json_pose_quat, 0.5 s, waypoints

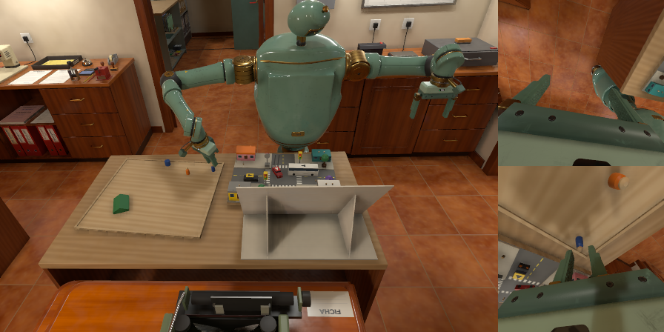R 355 -380 56, -23 20 -95, -66 -75 0, 28. L 340 458 243, 0 0 -100, 0 -100 0, 110. Base. Camera 1379 -170 812, -79 -4 -61, -2 100 -4
{"right": {"position": [0.355, -0.380, 0.056], "rotation": [0.052, -0.925, 0.348, 0.146], "gripper": 0.028}, "left": {"position": [0.340, 0.458, 0.243], "rotation": [0.000, 1.000, 0.000, 0.000], "gripper": 0.110}, "base": [0.000, 0.000, 0.000]}

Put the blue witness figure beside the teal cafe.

{"right": {"position": [0.355, -0.380, 0.028], "rotation": [0.053, -0.925, 0.348, 0.145]}}
